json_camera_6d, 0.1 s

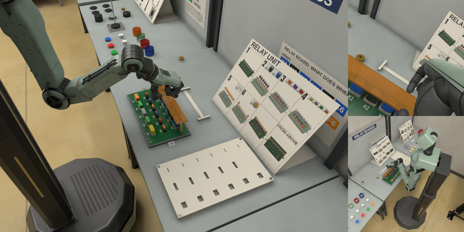R -28 -77 1072, -2 66 75, 93 -26 25, 23, tips 22 27 129, 23 84 131, 8 54 75, -13 51 67. Base. Camera 784, -1 -71 -71
{"arm": {"position": [-0.028, -0.077, 1.072], "rotation": [-0.362, -0.703, 0.612, 0.932, -0.259, 0.254], "gripper": 0.023, "thumb": [0.022, 0.027, 0.129], "index": [0.023, 0.084, 0.131], "middle": [0.008, 0.054, 0.075], "ring": [-0.013, 0.051, 0.067]}, "base": [0.000, 0.000, 0.000]}

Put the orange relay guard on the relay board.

{"arm": {"position": [-0.028, -0.075, 1.073], "rotation": [-0.362, -0.702, 0.613, 0.932, -0.259, 0.254], "gripper": 0.008, "thumb": [0.022, 0.041, 0.124], "index": [0.025, 0.069, 0.124], "middle": [0.008, 0.053, 0.076], "ring": [-0.013, 0.051, 0.068]}, "base": [0.000, 0.000, 0.000]}
